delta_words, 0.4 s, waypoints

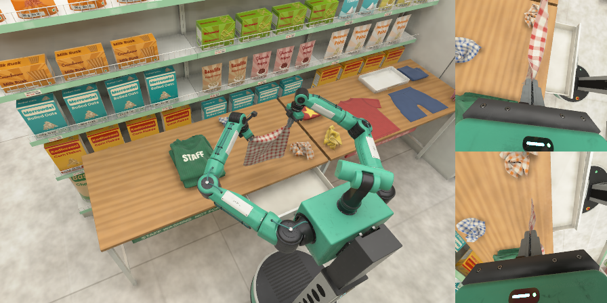R 412 1208 1199, -12 99 -7, 43 -1 -90, 2. L 180 1209 1088, 43 88 20, 43 0 -90, 2. Base. Camera 2359, 3 77 63, 100 -4 0

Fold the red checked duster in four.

R right 0 close 2 L left 1 open 2 B500500500
